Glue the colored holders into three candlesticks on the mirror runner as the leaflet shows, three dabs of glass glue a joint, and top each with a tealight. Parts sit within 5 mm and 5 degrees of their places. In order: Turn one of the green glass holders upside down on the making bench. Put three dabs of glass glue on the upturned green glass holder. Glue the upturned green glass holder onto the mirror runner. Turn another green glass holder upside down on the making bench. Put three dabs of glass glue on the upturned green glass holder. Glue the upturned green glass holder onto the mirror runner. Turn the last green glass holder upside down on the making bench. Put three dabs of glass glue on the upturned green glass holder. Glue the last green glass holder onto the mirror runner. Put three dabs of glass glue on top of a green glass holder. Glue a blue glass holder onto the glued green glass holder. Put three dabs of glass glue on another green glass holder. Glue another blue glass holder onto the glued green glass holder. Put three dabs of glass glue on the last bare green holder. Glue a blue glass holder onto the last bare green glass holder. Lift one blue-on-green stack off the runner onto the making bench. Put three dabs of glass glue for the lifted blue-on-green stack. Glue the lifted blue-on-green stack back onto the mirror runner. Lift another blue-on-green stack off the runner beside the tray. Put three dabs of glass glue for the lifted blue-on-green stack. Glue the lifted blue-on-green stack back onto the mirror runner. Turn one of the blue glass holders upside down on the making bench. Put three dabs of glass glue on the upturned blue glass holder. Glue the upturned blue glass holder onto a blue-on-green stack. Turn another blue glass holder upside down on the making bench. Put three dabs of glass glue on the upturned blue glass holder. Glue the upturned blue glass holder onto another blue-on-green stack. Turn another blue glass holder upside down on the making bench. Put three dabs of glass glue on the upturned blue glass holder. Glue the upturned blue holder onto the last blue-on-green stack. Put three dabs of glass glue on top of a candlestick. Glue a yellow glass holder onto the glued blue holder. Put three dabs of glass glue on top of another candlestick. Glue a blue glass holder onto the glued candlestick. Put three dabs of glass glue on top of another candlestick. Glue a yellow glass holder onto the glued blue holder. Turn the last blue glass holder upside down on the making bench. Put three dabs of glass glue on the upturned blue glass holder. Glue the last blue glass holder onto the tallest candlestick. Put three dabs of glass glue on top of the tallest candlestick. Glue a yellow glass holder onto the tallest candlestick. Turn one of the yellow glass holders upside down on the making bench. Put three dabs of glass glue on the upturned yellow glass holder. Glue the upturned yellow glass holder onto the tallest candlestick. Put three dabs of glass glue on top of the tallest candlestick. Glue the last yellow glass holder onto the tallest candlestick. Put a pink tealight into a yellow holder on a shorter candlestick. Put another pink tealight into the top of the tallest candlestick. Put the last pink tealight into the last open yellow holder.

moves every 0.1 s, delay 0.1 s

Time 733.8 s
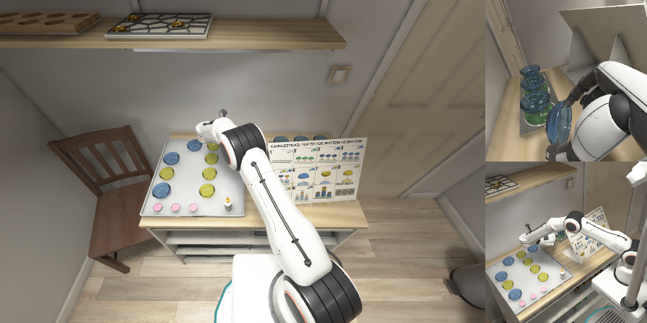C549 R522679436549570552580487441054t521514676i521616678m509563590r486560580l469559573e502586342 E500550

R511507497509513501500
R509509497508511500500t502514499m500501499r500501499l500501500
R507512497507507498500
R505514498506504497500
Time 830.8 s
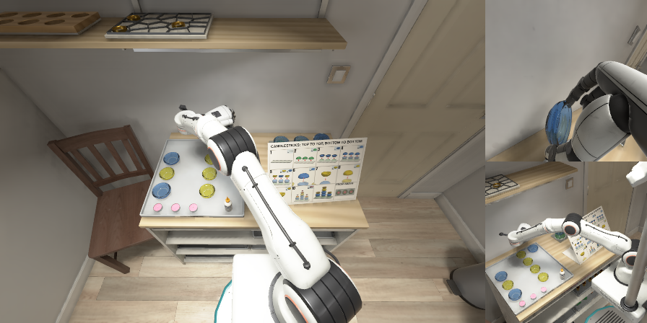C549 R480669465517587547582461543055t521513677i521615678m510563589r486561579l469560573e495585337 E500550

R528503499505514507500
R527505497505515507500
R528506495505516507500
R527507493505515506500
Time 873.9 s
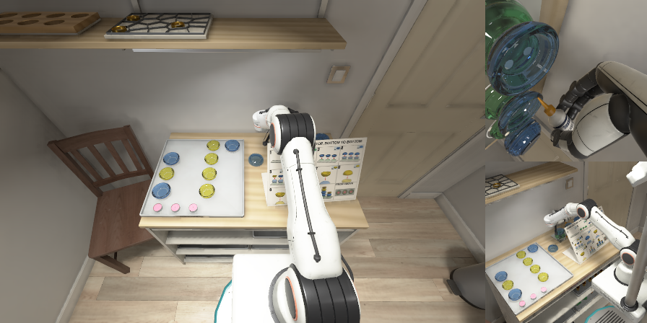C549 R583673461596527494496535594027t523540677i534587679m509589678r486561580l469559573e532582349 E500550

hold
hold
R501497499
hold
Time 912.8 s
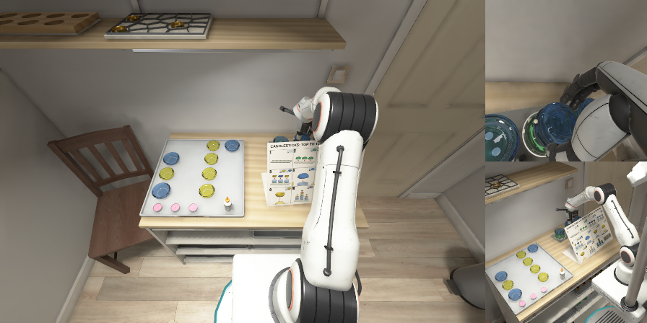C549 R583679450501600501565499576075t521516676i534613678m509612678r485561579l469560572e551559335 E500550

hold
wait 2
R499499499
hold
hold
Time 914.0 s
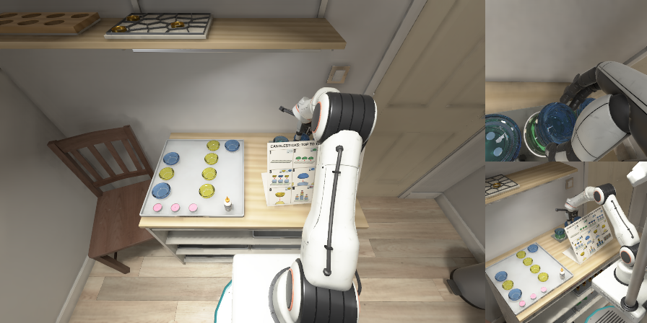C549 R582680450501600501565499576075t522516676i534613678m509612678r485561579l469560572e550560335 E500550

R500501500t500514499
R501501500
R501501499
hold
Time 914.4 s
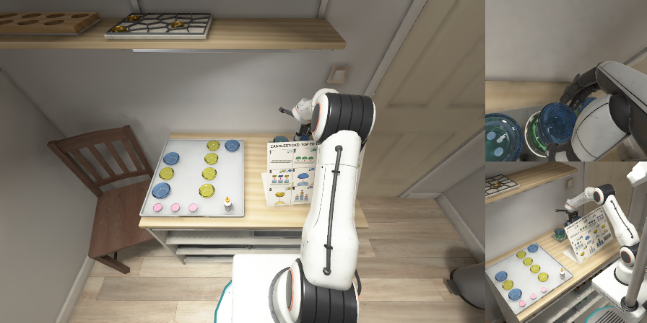C549 R582681450501600500565499576075t522516677i534613678m509612678r485561579l469560572e551560336 E500550

R500500499
hold
R499500499
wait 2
R500500499500502500500
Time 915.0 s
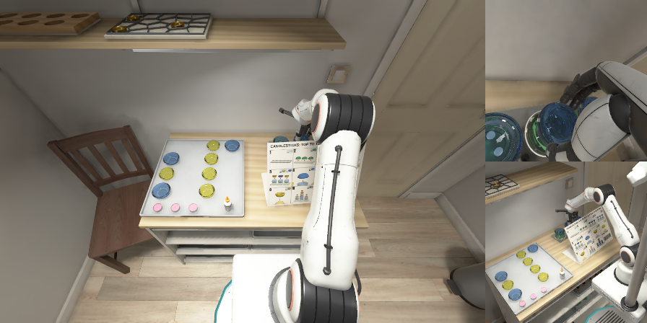C549 R583681450501600501565499576075t521516676i534613678m509612678r485561579l469560572e551561336 E500550

R500500499500504500500
R500501499500506500500
R500502498500506500500
R500502498500506500500
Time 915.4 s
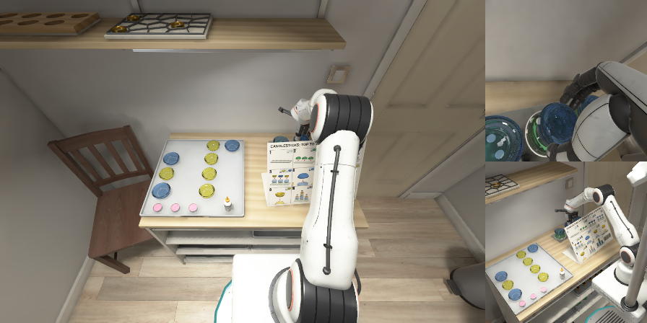C549 R582681450501600501568499573075t520516676i534613678m509612678r485561579l469560572e550561337 E500550

R500502498500505500500
hold
Rt505513500
hold
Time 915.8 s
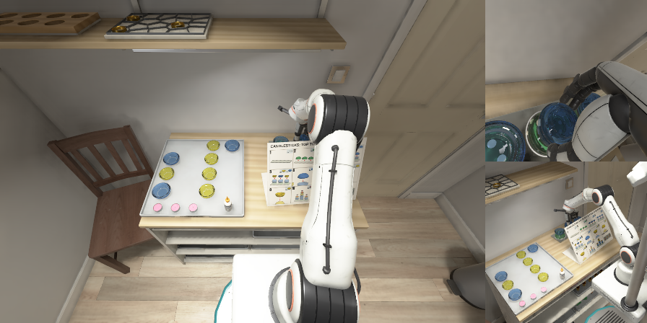C549 R582681450501600501573499569075t519517676i534613678m509613678r485561579l469560572e549562337 E500550

R500502498
hold
R500502498
hold
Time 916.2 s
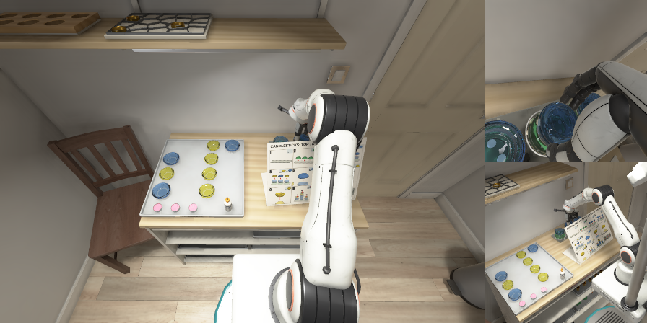C549 R582681450501600501573499569075t521517677i534613678m509613678r485561579l469560572e549562337 E500550

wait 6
R500502498500499500500
R500502498500496500500
R500503498500495500500
R499503497500494500500
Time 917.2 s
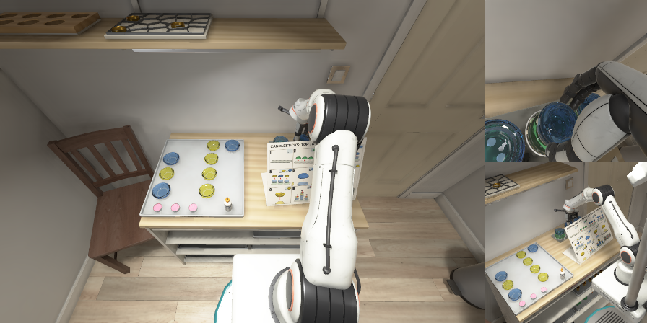C549 R582681450501600501571499571075t522517677i534613678m509612678r485561579l469560572e550561337 E500550

R499503497500494500500
R499503498500495500500t498513499
R500503498
hold
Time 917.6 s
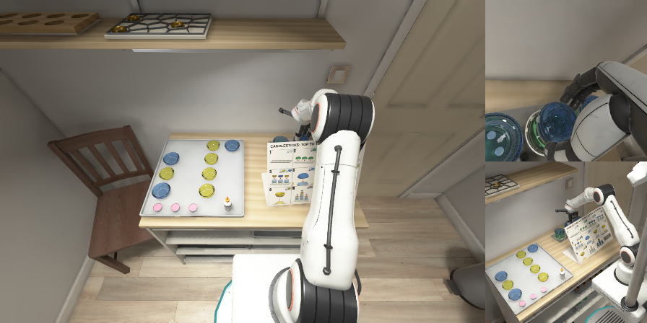C549 R582681450501600501565499576075t525517677i534614678m508612678r485561579l469560572e550561336 E500550

hold
Rt496513499
hold
hold
Rt495513499
hold
hold
Rt494513499
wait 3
R500499499500500500500
Rt494513498m501495499
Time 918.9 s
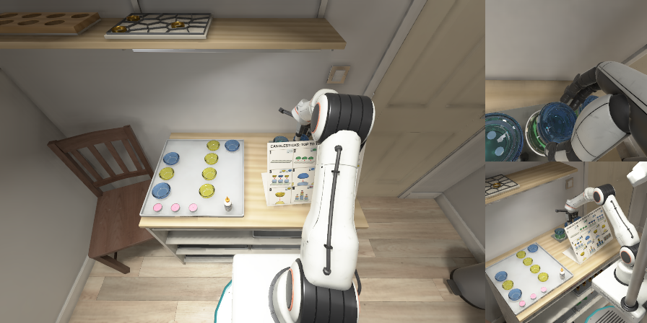C549 R582681450500600501566499575075t523517677i534614678m508612678r485561579l469560572e550560336 E500550

R500499499
hold
R500498499500500500500t501513499i499494500m500494499
hold
Rt503513499
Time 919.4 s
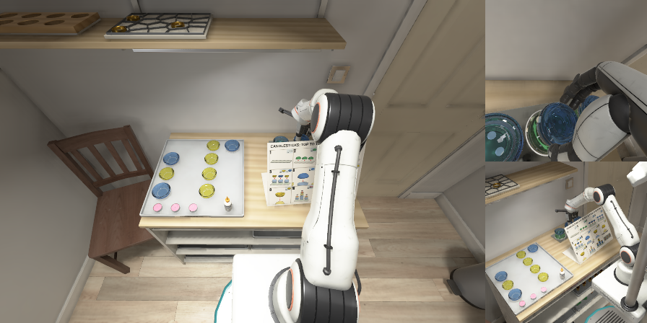C549 R582681450500600501566499575075t518517676i534613678m509613678r485561579l469560572e550560336 E500550

hold
R500499499t502509500i500496500m500496500
Rt500503500i500499500m500499500
Rt499499500i500501500m500501500
Rt499499500i500501500m500501500
Rt499498500i500502500m500502500
Rt499498500i500503500m500503500
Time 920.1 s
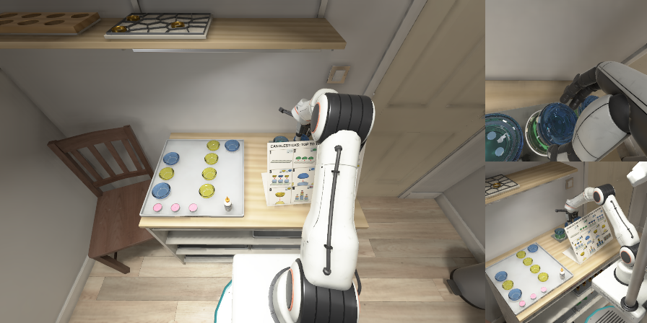C549 R582681450500600501566499575078t518515676i534615678m509615678r485561579l469560572e550560336 E500550

Rt500494500i500507500m500507500r500499502l500499502
Rt502492500i500510500m500510500r500498506l501497504
Rt503494500r500498505l501497508
Rt503498500i499504500r500498508l501499504
Rr500500505l500500502
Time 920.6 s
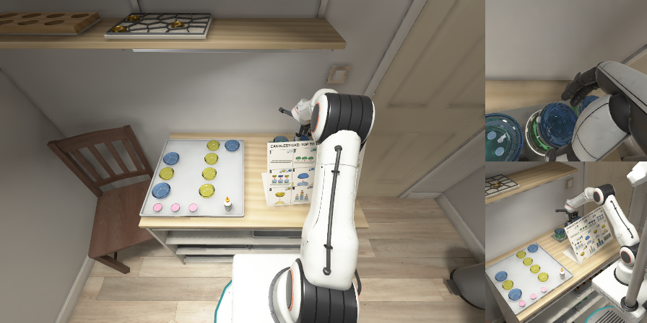C549 R582681450500600501566499575096t519507676i534625678m509624678r485559584l469557577e550560336 E500550

Rr500501505l500500502
Rr500500503
Rr500500503l501500502
Rr500499502l501500502
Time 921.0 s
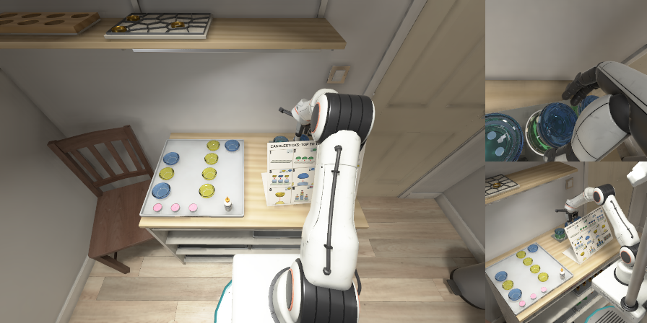C549 R582681450500600501566499575097t521507676i533626678m509625678r486559591l469557581e550560336 E500550

Rr500499502l501500502
Rl500500502
Rl500499502
R500499499500499500500
R499498498500498500500l501499501
R500492498500498500500
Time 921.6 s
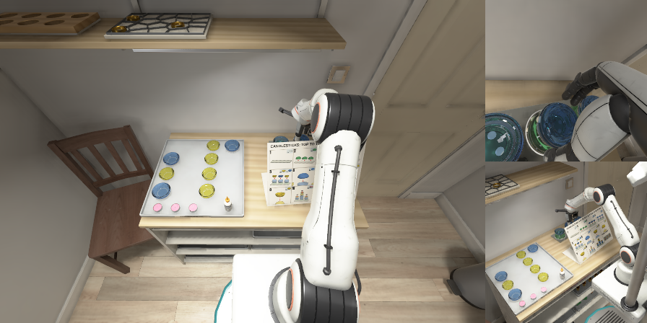C549 R582681450500600500566499575097t521507676i533626678m509625678r486557594l469556584e550560336 E500550

R501485499
R501480500
R500480500
R500481500
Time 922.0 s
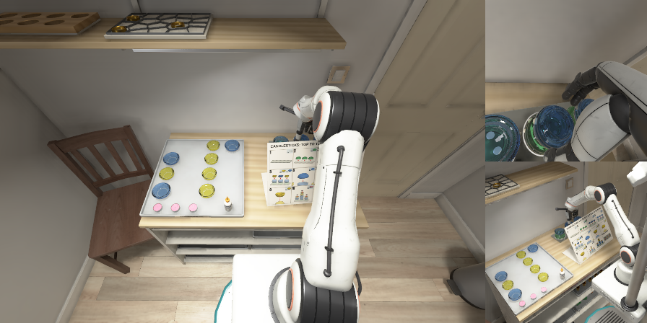C549 R582676450500600501564499577097t521507676i533626678m509625678r486557594l470555585e550558334 E500550

R500484499
R500488499
R500493499
R500497499
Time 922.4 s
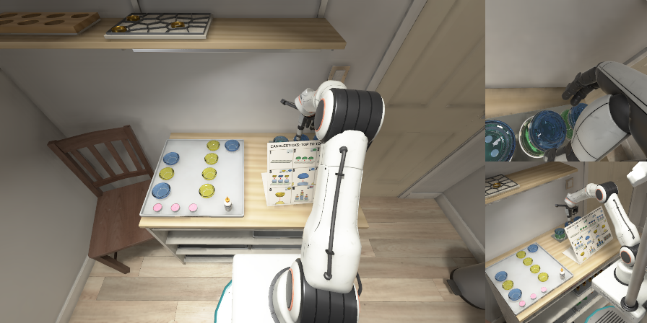C549 R582669450500600501564499577097t521507676i533626678m509625678r486557594l470555585e550555331 E500550

hold
hold
R499508498t500504500i500498500m500497500
R498518498i500496500m500496500
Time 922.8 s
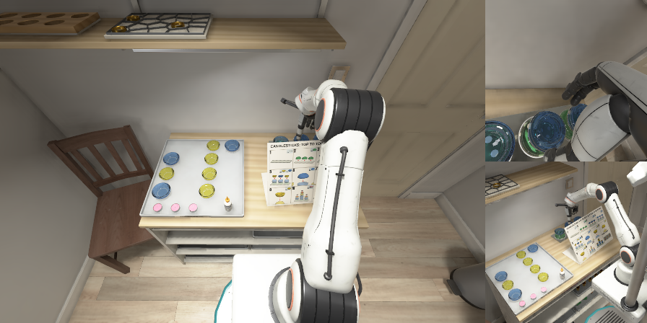C549 R582669450500600501564499577097t521508676i533626678m509625678r486557594l470555585e550555331 E500550

R498524498501499499500m500497500
R499524498t500504500i500499500m500498500l500500499
R500518498t500501500i500499500m500499500l500501500
R501511499l500500501
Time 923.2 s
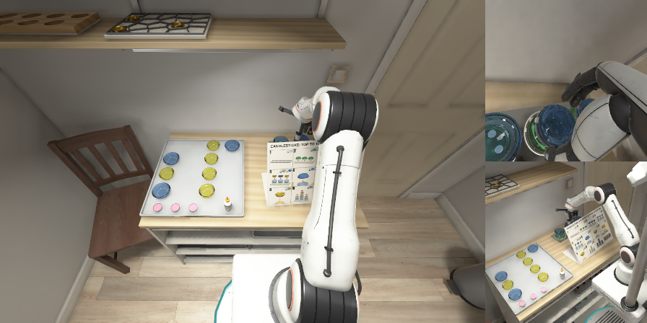C549 R582679449501600501564499577088t521512676i533622678m509621678r486557594l470555584e550558334 E500550

Rt500499500l500500501
Rt500499500
R500499499m500501500
hold
Rt500503500i500498500m500497500
Rt500505500i500496500m500495500
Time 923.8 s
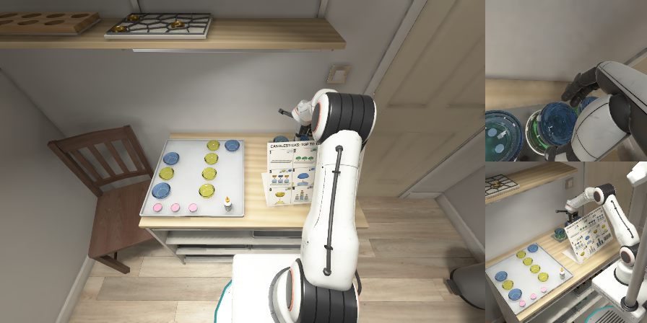C549 R582681449501600501564498577088t521512676i533622678m509622678r486557594l469555585e550560335 E500550

Rt500505500i500496500m500495500
Rt500505500i500496500m500495500
Rt500504500i500495500m500495500
Rt500499500m500495500
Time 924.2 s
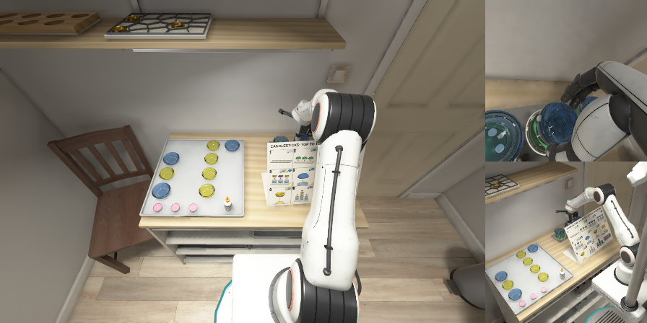C549 R582681449501600501564498577078t521517677i533616678m509615678r486557594l469555585e550560335 E500550

Rt500501500i501500500m500499500
Rt500506500i500499500m500498499r500500499l501500498
Rt501512500i500496500m500496499r500500496l501501496
Rt501514499i499494499m500494498
Rt501512499r500500496l501501496
R500499499500501500500t501513499i499493500m500492499r500500496l501501496
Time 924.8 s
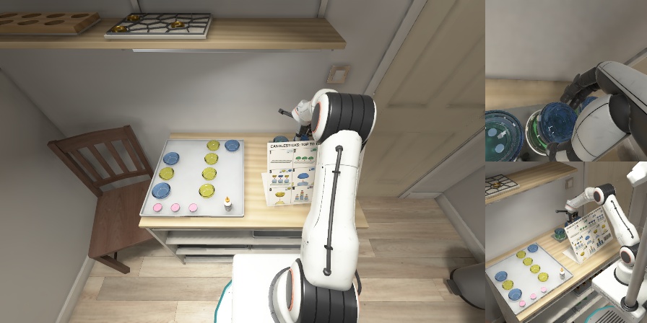C549 R582681449501600501564498577075t521518677i534615678m509615678r486557590l470556582e550560335 E500550

R500499500500502500500i500493500r500501496
R500499500500503500500r500501496l500501497
R500500500500505500500r500501496l500501497
R500500500500506500500
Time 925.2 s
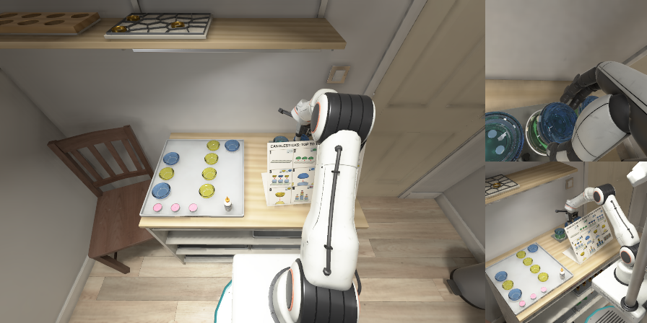C549 R582681450501600501566499576075t520518677i534614678m509614678r486558586l470557577e550560336 E500550

R500500500500506500500i499494499r500501496l500501497
R501500500500505500500
R501500500500505500500
R501500499500504500500t503514499i499495500m500494499r499502498l500501499
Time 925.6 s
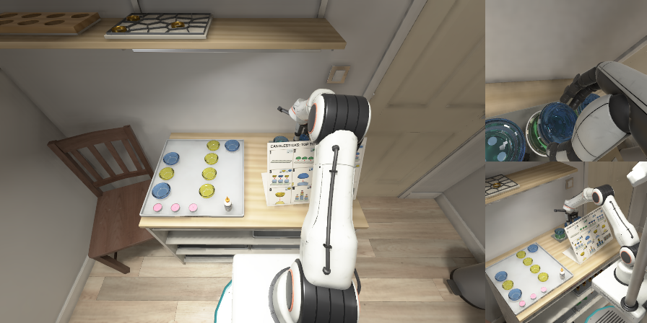C549 R582681450501600501571498570075t521517677i534614678m509613678r486559581l469559574e549561337 E500550

hold
hold
hold
hold
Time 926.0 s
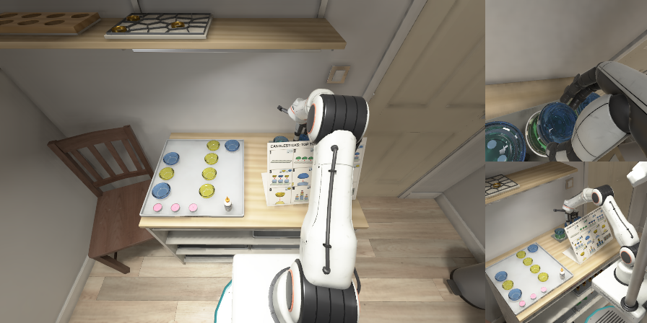C549 R582681450501600501574498568075t522518677i534614678m509613678r486560580l469560573e549562337 E500550

hold
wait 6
R500500499499499500500
R500501499499497500500
R500501499500495500500
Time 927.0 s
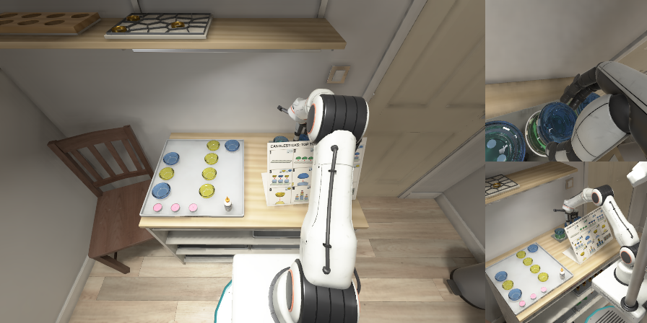C549 R582681450501600500573499568075t522518677i534614678m509613678r486560580l469560573e549562337 E500550

R500501499500495500500
R500502499500495501500t498514498r500501499
R501502498500494501500
R500503498500494500500
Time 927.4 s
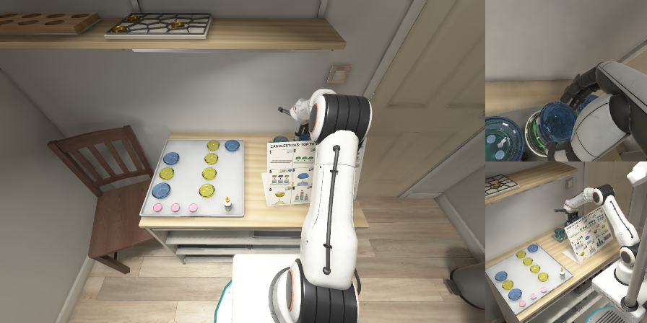C549 R582681450501600501568499574075t523518677i533615678m509613678r486561579l469560572e550561337 E500550

R500503498500496500500
Rt497513499
hold
hold
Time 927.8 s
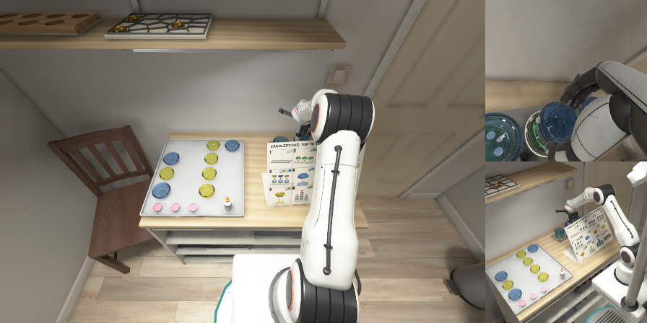C549 R583681450501600501565498576075t523518676i533615678m509613678r486561579l469560572e550561336 E500550

hold
hold
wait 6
R499504498499503500500
R499505498499508500500
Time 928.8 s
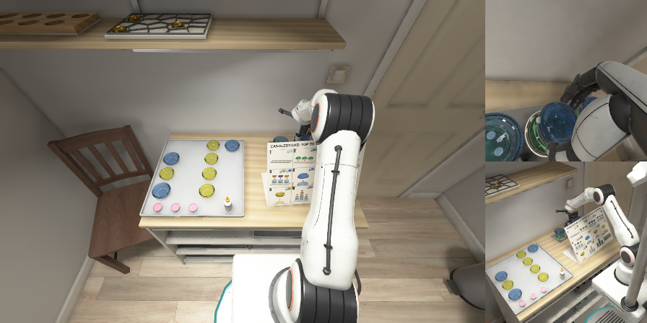C549 R583681450501600501565498576075t522518676i533615678m509613678r486561579l469560572e550561336 E500550

R499505497500509500500
R500505497500508500500
R500505496499505501500
Rt505513499
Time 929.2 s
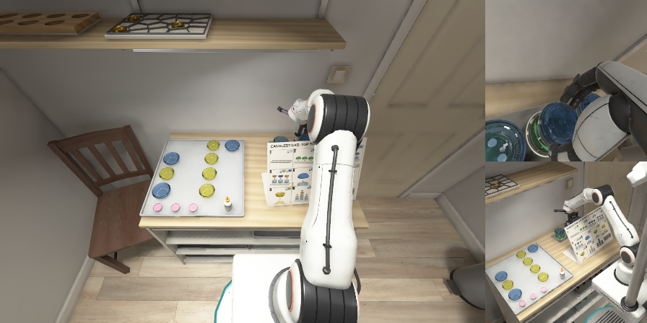C549 R582682450502600502573498568075t517518676i534614678m509614678r486561579l469560572e549562337 E500550

hold
R500504497
hold
hold
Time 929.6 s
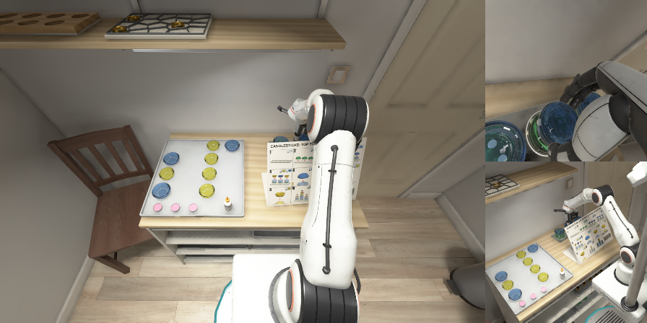C549 R582682450501600501573498568075t519518676i534615678m509614678r486561579l469560572e549562337 E500550

Rt504513499
hold
hold
R500505497499497500500t505518499i498491499m500490499r500501500
R500506497499493500500t505519498
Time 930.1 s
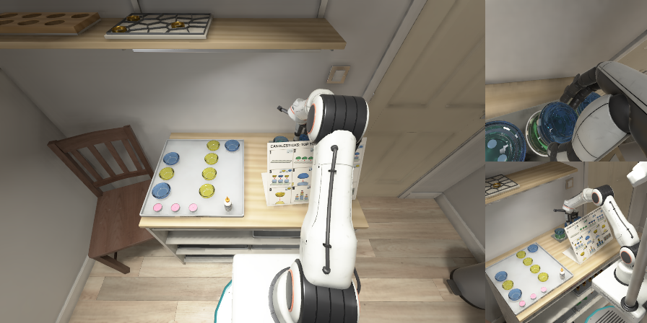C549 R582682450501600501573498568075t520518676i534615678m509614678r486561579l469560572e549562337 E500550

R500506497499491501500t504520498
R499506496500490501500i499490499
R499506496500489501500
R499506496499490500500t497519498
